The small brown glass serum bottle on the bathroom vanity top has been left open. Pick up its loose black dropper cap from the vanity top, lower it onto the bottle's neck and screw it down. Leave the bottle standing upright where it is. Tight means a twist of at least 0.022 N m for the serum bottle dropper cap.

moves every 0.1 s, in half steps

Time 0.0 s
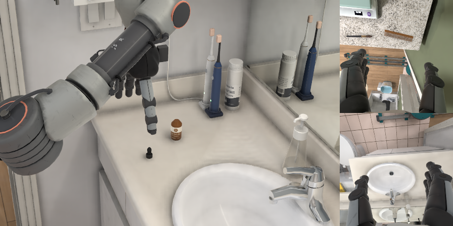C532 R489655498500600500464500593126t500425645i523574647m500574647r477574647e445633438 L439666712499600500536500407126t500576645i523426647m500426647r477426647e363642690

hold
B500505505
B500517517
B500528529
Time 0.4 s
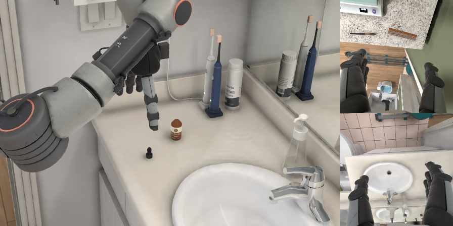C532 R489656506500600501461499592126t500425645i523574647m500574647r477574647e446633443 L433665718499600501539501408126t500576645i523426647m500426647r477426647e359642694

B501530530
B501520519
hold
hold
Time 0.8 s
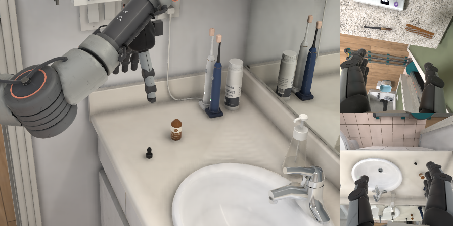C532 R487655525500600499456501590126t500425645i523574647m500574647r477574647e448633459 L420667734500600499543499410126t500576645i523426647m500426647r477426647e346642704

hold
hold
hold
hold
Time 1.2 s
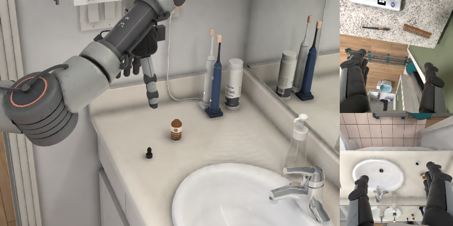C532 R487655523500600500457500590126t500425645i523574647m500574647r477574647e448633458 L421667732499600499543500410126t500576645i523426647m500426647r477426647e347642703

hold
hold
hold
hold
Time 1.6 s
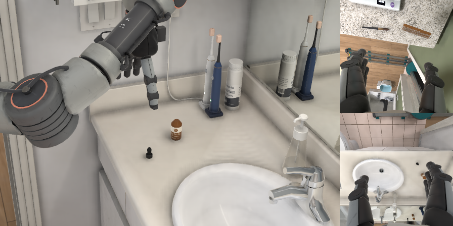C532 R488656522500600500457500590126t500425645i523574647m500574647r477574647e448633458 L421666731499600500543500410126t500576645i523426647m500426647r477426647e347642703

Ri500502499r500502499
Ri500511495r500511495
Ri500517491r500517491
Ri500521487r500521487
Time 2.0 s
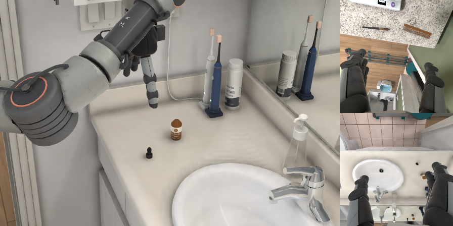C532 R488655522500600500457500590126t500425645i523586641m500574647r477586641e448633458 L421666731499600500543500410126t500576645i523426647m500426647r477426647e347642703

Ri500516489r500516489
Ri500510493r500510493
Ri500506496r500506496
Ri500504497r500504497
Rt500501500i500503498r500503498
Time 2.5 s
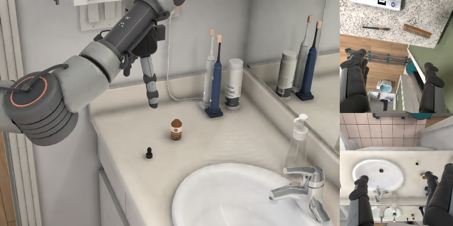C532 R488655522500600500457500590126t500424645i523601630m500574647r477601630e448633458 L421666731499600500543500410126t500576645i523426647m500426647r477426647e347642703

R500504504500490500500t500506500m500494500
R502512514500476500500t500512500m500489500e500492502
R503528528500450500500t500511500m500489500e498478506
R505542544500422500500t500510499m500490499e502476514
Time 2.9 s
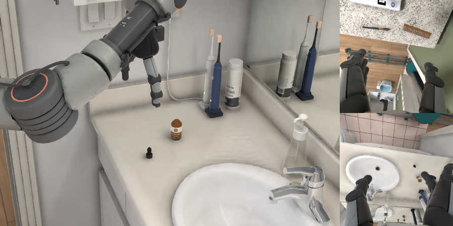C532 R488659525500600500439500579111t500435645i523602630m500563647r477602630e448631459 L421666731499600500543500410126t500576645i523426647m500426647r477426647e347642703

R506558558500406500500t500507499m500489499
R508574570500402500500t500506500m500489500
R508586574502402500500t500506500m500488500
R506592574502402500500t500507500m500487500e523530547
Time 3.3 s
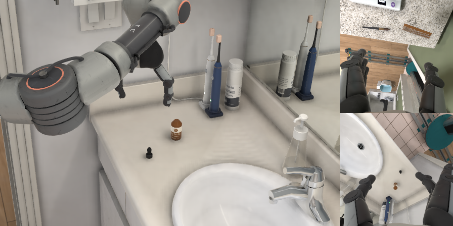C532 R490674540500600500402500518090t500442645i523601630m500550647r477601630e453634468 L421666731499600500543500410126t500576645i523426647m500426647r477426647e347642703

R504596568502402498500t500508500m500488500
R504596562502402498500t500509500m500488500
R506598560502402500500t500509500m500488500
R510600558502402500500t500509500m500494500
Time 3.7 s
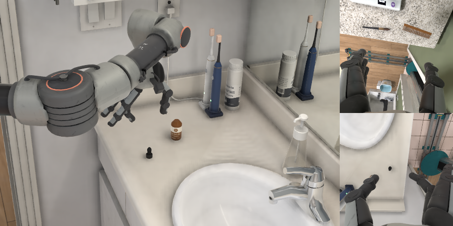C532 R490695554499600500416499446067t500451645i523601630m500535647r477601630e457642479 L421666731499600500543500410126t500576645i523426647m500426647r477426647e347642703

R510596552502404498500t500509500m500495500
R507588546502404498500t500509500m500496500
R505574536500406498500t500510500m500497500
R503560526500412498500t500511500
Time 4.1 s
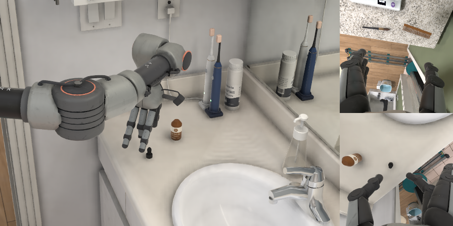C532 R492715564499600499473499404051t500461645i523601630m500530647r477601630e459651489 L421666731499600500543500410126t500576645i523426647m500426647r477426647e347642703

R501544518502432498500t500506499i500500499m500488498r500500499
R502528510502456500500t500502500i500501499m500499500r500501499
R502512504502478500500t500503500m500499500
R500504502500492498500m500505501
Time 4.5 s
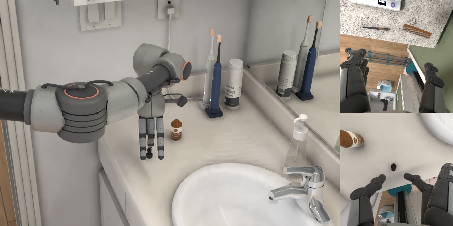C532 R493722567499600500510500401041t500467645i523600632m500526646r477600632e460655491 L421666731499600500543500410126t500576645i523426647m500426647r477426647e347642703

Ri500504497r500504497
R500500500500500500500
Ri500502498r500502498
Rt500501500m500499500
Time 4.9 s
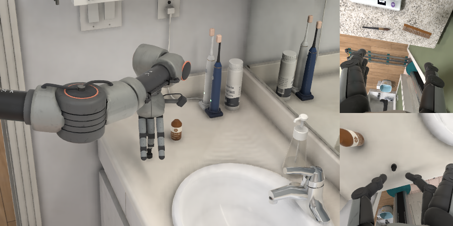C532 R493722567500600500511500401042t500469645i523603629m500528647r477603629e460655491 L421666731499600500543500410126t500576645i523426647m500426647r477426647e347642703

R500512502t500505500m500495500
R500532508
R500544510t500503500m500499500
R502546506t500507498i500498502m500490497r500498502
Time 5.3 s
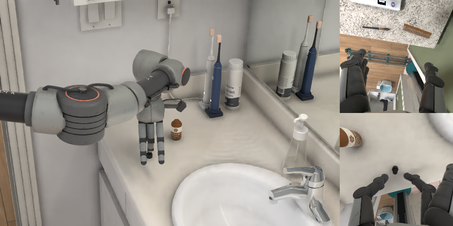C532 R493727568500600500511500401034t500473645i523603629m500524647r477603629e460658493 L421666731499600500543500410126t500576645i523426647m500426647r477426647e347642703

R502538500t500503500i500499500m500499500r500499500
R500526500t500505499i500498502m500493498r500498502
R500514500t500499500i500501499m500503501r500501499
hold
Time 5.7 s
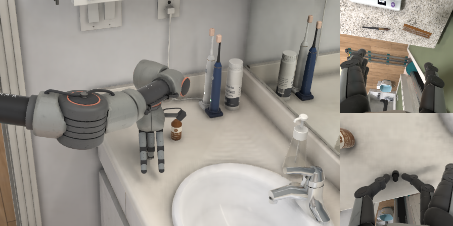C532 R493734568500600500511500401025t500477644i523602630m500519645r477602629e459661494 L421666731499600500543500410126t500576645i523426647m500426647r477426647e347642703

hold
Ri500502498r500502498
Ri500502498r500502498
Rt500504500m500496500
hold
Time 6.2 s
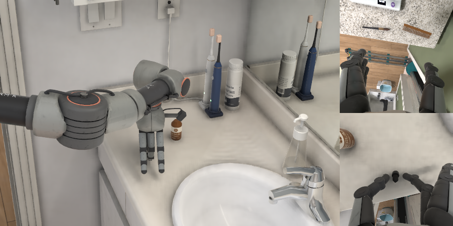C532 R493734568500600500511500401027t500477644i523600632m500521646r477600632e459661494 L421666731499600500543500410126t500576645i523426647m500426647r477426647e347642703

Rm500496500
Rt500504500m500496500
Rm500496500
Rt500504500m500496500
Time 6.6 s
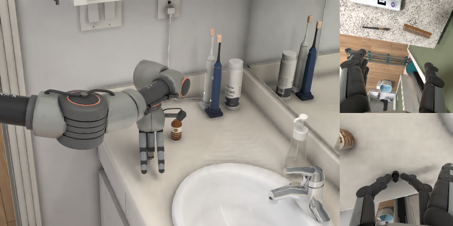C532 R493734568500600500511500401018t500481644i523600632m500516646r477600632e459661494 L421666731499600500543500410126t500576645i523426647m500426647r477426647e347642703

Rt500504500m500496500
Rm500496500
Rt500504500m500496500
Rm500496500
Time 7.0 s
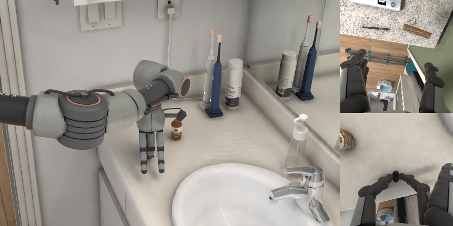C532 R493734568500600500511500401010t500484644i523600632m500512647r477600632e459661494 L421666731499600500543500410126t500576645i523426647m500426647r477426647e347642703

Rt500504500m500495500
Rt500501499m500496498
Rt500504498i500500499m500491496r500500499
Rt500507497i500496503m500488494r500496503
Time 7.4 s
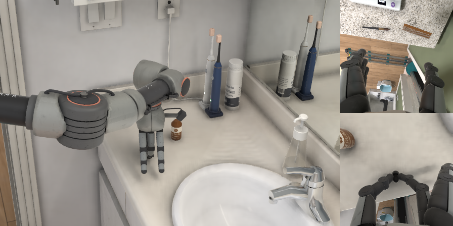C532 R493734568500600500511500401008t500485644i523598633m500510646r477598633e459661494 L421666731499600500543500410126t500576645i523426647m500426647r477426647e347642703

R500496500500494500500i500494505r500494505
R500488498502484500500t500508497i500495504r500495504
R500472498502464500500i500497502r500497502
R500454498500446500500i500497502r500497502
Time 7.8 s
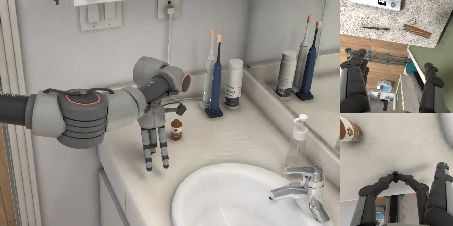C532 R493729568500600501531501405007t500486644i523591639m500510646r477591639e459660493 L421666731499600500543500410126t500576645i523426647m500426647r477426647e347642703

R504438504500436500500
R510430510500432500500i500497502r500497502
R517432525498432500500
R529440543498432500500
